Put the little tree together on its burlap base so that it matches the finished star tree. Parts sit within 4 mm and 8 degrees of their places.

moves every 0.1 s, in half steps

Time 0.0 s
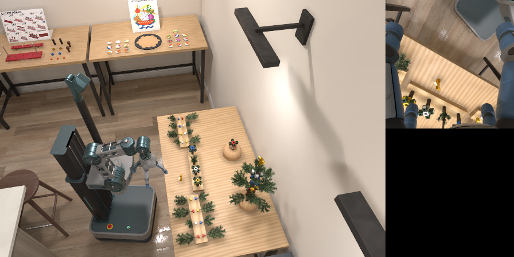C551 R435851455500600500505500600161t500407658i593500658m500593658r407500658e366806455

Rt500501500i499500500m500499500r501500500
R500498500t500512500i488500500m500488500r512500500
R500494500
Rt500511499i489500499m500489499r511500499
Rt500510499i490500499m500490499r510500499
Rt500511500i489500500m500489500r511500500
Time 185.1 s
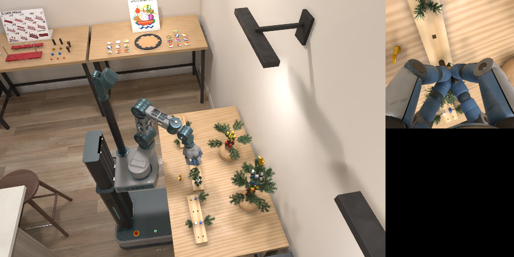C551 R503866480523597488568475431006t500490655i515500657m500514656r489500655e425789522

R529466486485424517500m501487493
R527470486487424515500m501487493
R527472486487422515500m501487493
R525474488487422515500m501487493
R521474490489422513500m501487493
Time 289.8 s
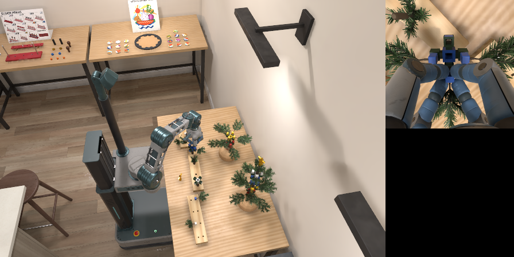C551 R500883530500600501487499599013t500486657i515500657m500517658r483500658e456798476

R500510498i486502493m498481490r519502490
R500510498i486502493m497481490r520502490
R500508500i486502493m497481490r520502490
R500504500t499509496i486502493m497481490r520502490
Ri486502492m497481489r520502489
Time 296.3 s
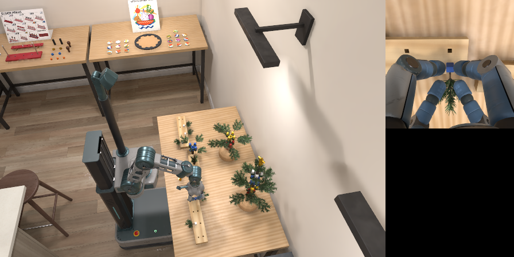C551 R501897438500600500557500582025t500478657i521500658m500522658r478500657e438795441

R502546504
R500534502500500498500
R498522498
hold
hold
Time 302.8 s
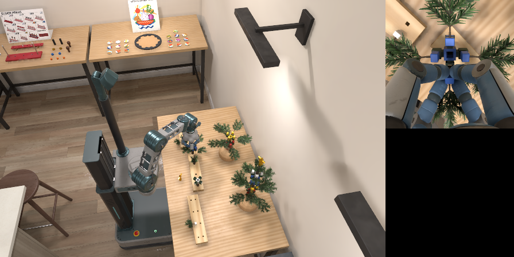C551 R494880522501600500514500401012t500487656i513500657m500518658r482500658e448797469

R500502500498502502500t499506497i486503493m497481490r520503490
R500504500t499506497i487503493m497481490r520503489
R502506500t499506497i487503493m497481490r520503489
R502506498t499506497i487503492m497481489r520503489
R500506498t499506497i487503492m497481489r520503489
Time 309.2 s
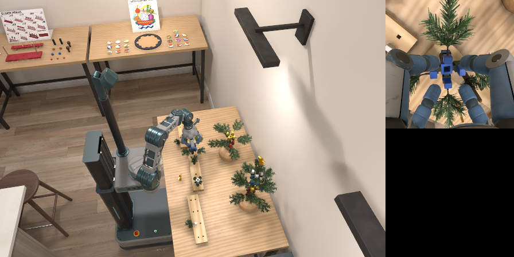C551 R497881527515599491513489401048t500467657i533500658m500534658r467500657e449797477

R498542494498500500500
R500542498
R502534500
R500524498
R500512498
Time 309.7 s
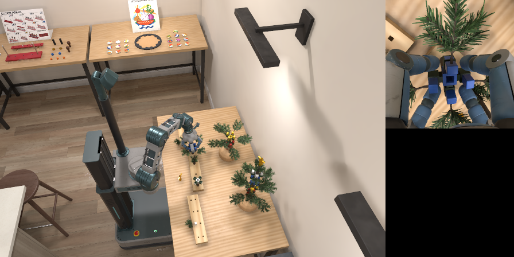C551 R497891526515598490512488401048t500467657i533500658m500534658r467500657e450799479

hold
hold
hold
Rt500505500i495500500m500495500r505500500
hold
Rt500505500i495500500m500495500
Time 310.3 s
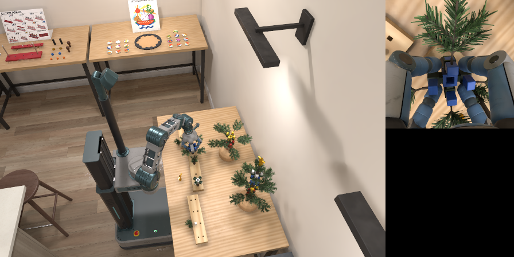C551 R497891526515598490513488401040t500471657i530500658m500530658r471500657e450799479

Rt500505500i494500500m500495500r505500500
Rt500505500i495500500m500495500r504500500
Rt500505500i495500500m500495500r504500500
Rt500505500i494500500m500495500r505500500
Rt500502500i494500500m500495500
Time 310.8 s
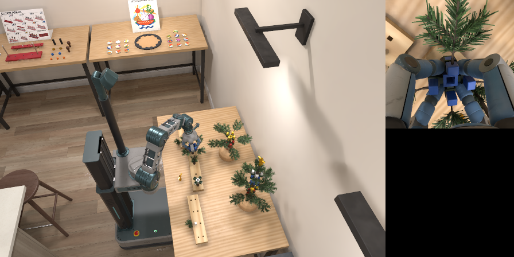C551 R497891526515598490513488401029t500477658i524500658m500524658r476500658e450799479

Ri498500499m500498499r501500499
Rt500504498i494500497m500493497r506500498
Rt500508496i489500494m500489494r510500495
Rt500509496i487500494m500487494r512500495
hold
R500498500r511500495
R498492500
R498486502
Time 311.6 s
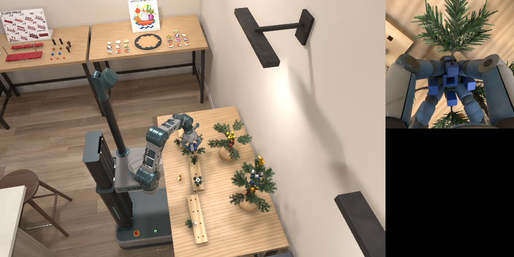C551 R497891526515598490512489401026t500478657i522500657m500523657r477500657e449798478

R500482502
R500480502
R498476500
R498480500
hold
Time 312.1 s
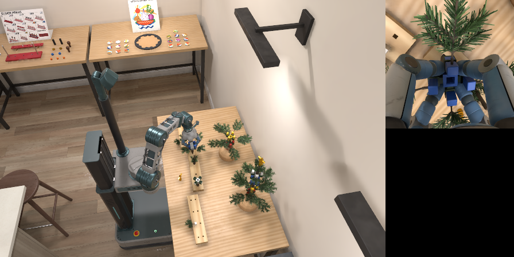C551 R497886526515598491513489401026t500478657i522500657m500523657r477500657e449797477

hold
hold
hold
R502482502
R502462502
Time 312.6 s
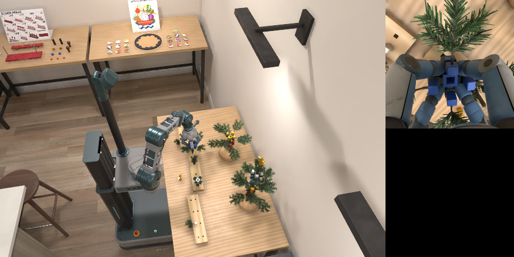C551 R497883527515598490512489401026t500478657i522500657m500523657r477500657e449797477

R505442486
R509430463500498500500
R513422445500496500500
R521418438500492500500
R529414441498484500500
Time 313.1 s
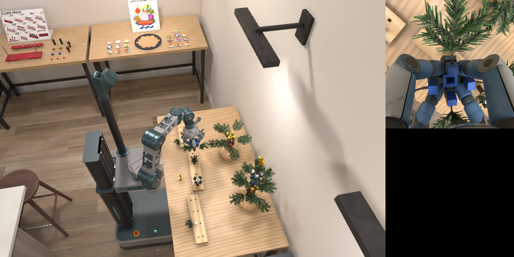C551 R501863515515598492517490402026t500478657i522500657m500523657r477500657e446792468

R538412447498476502500
R545418460498468502500
R546426472498462502500
R535450489498468500500
R520478500496480500500
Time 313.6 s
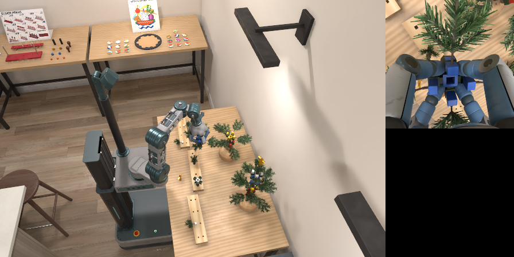C551 R511844507516599498544491410026t500478657i522500657m500523657r477500657e451789469

R512490503496486500500
R514490503496488500500
R514490503498488498500
R514490505498490498500
R514488501498490500500
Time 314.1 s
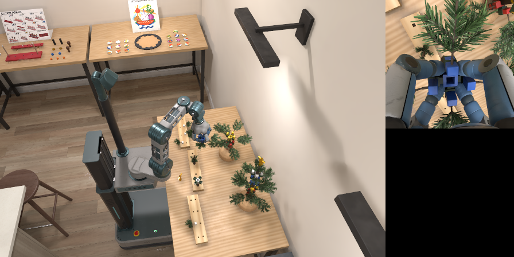C551 R514841507516599498553490416026t500478657i522500657m500523657r477500657e454789476

R514488505498488500500
R519490506498488500500
R514488501498490500500e492498553
R512488505498490500500e484498570
R511490511498488500500e487500583
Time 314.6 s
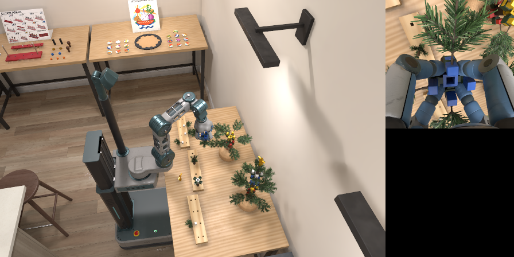C551 R518837509516599500562490422026t500478657i522500657m500523657r477500657e454788490

R511490507498486500500e489504587
R514490505500486498500e485502582
R515490509500488498500i488499494m500489495r510499495e478502570
R511490507498488498500i488499494r510499495e471502561
R508488503498488498500i488499494r510499495e473500542
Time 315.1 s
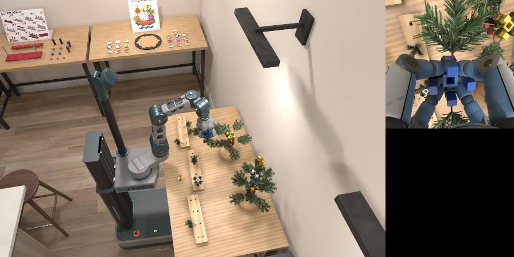C551 R521835511516599502571490430026t500478657i522500657m500522657r477500657e449789509

R510486503498486498500i488499494r510499495e484500523
R514488505498486498500i488499495r510499496e495500512
R517490509500482498500i488499495r510499496e510502503
R519492512500480498500i488499495r510499496e522504496
R517494507500486498500i488499495r510499496e516502495
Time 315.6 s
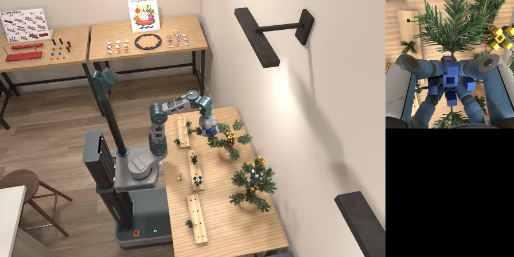C551 R525833513516599504581489442026t500478657i522500657m500522657r477500657e450789512

Ri488499494r510499495
Ri488499494r510499495
Ri488498494r510498495
R502496500i488498495r510498496
R512486497502502500500i488498495r510498496
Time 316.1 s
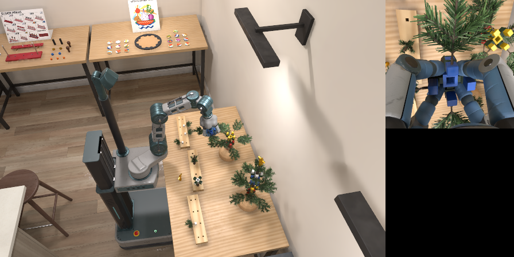C551 R526832513517598504581489443026t500478657i522500657m500522657r477500657e450789512

R526474494502504500500i488498495r510498496
R553470492502508500500i488498495r510498496
R576470496502510500500i488498495r510498496
R589478507i488498495r510498496
R588486521i488498494r510498495
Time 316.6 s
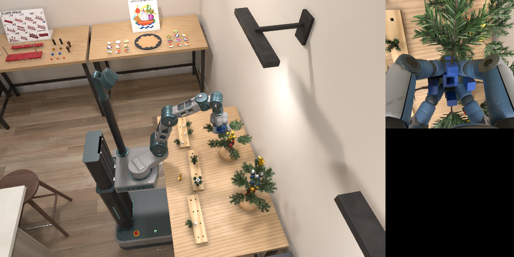C551 R543825513516599504578490438026t500478657i522500657m500522657r477500657e465792510

R584498541502498498500i488498494r510498495
R577510558502494498500i488498494r510498495
R563528561500490498500i488498495r510498496
R545544554500492498500i488498495r510498496
R525548534502494498500i488498495r510498496
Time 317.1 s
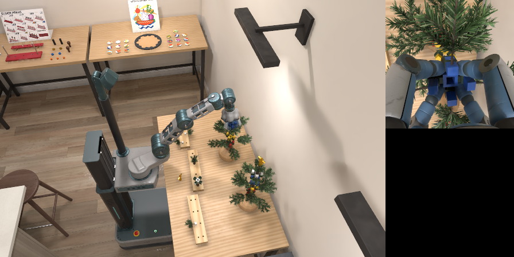C551 R559832526516599504581489442026t500478657i522500657m500522657r477500657e486803513

R509542515i488498495m500490496r510498496
R502524502i488498495r510498496
R500508500i488498495r510498496
Ri488498494r510498495
Ri488498494r510498495
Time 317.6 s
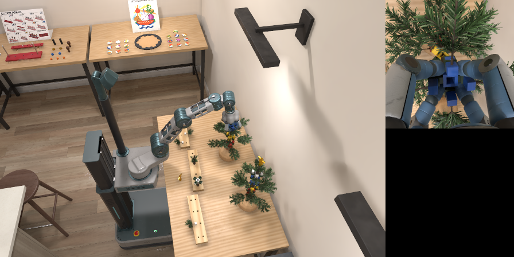C551 R560837527517598505582489443026t500478657i522500657m500523657r477500657e484802514

Ri488498494r510498495
R500504500i488498495r510498496
R502508502498500500500i488498495r510498496
R502510502i488498495r510498496
R500508502i488498494r510498495
R500506500i488498494r510498495
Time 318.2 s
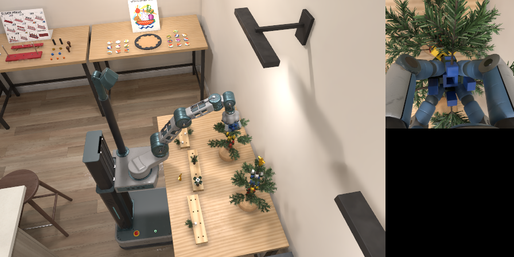C551 R560839528517598504582488443026t500478657i522500657m500523657r477500657e483801515

R500506500i488498494r510498495
R500506502i488498495r510498496
R500506502i488498495r510498496
R500506502i488498495r510498496
R500500500i488498495r510498496
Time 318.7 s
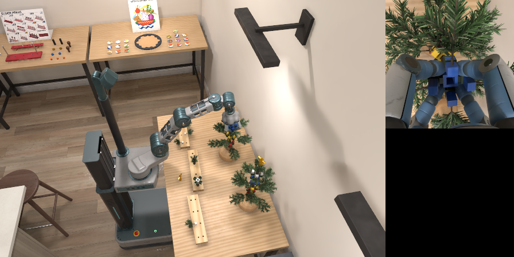C551 R560840528517598504582488443026t500478657i522500657m500523657r477500657e483801515

Ri488498495r510498496
Ri488498495r510498496
Ri488498495r510498496
Ri488498495r510498496
Ri488498495r510498496
R500500500i488498495r510498496
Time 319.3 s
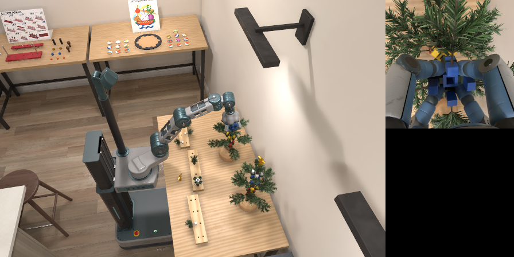C551 R560840528517598504582488443026t500478657i522500657m500523657r477500657e483801515

R498494500i488498495r510498496
R498488500500502502500i488498495r510498496
R498488500i488498494r510498495
Ri488498494r510498495
Ri488498494r510498495
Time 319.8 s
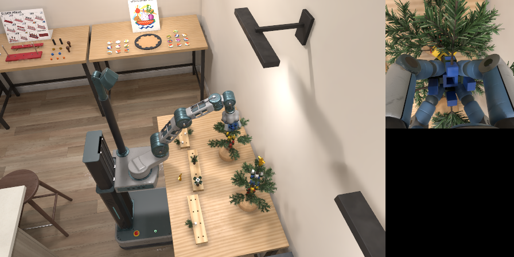C551 R560838528516599504581489443026t500478657i522500657m500523657r477500657e484802515

Ri488498495r510498496
Ri488498495m501490496r510498496
R502500496i488498495m501490496r510498496
R501502492500498500500i488498495m501490496r510498496
R501504490i488498495m501490496r510498496
R501506494i488498495m501490496r510498496
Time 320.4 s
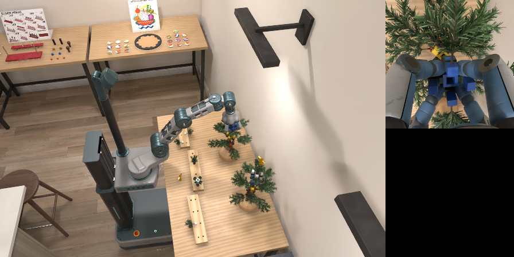C551 R560839527516599504582489443026t500478657i522500657m500523657r477500657e484802514

R502506498i488498494r510498495
R500506500i488498494r510498495
R498506500i488498495m501490496r510498495
R500506500i488498495m501490496r510498496
R502508498i488498495m501490496r510498496
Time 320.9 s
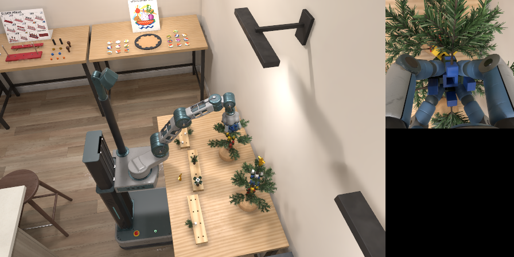C551 R560840526516599504582489443026t500478657i522500657m500523657r478500657e483801515

R500500500i488498495m501490496r510498496
R500498500i488498495m501490496r510498496
R502500500i488498495m501490496r510498496
Ri488498495m501490496r510498496
Ri488498495m501490496r510498496
